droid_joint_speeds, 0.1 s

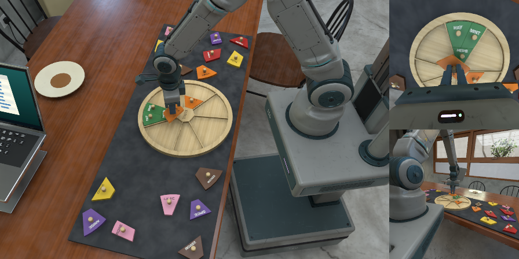R joints 14 30 -1 116 1 34 -18, 493 -117 817, 0 0 -100, 3 -100 0, 11. Torso joints 449. Base. Camera 499 556 1661, -7 -56 -82, -99 13 -1

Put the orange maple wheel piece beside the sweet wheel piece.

[0.91, -0.03, 0.32, 0.15, -0.28, -0.11, -1.64, 1.00, 0.000, 0.000, 0.000, 0.00]
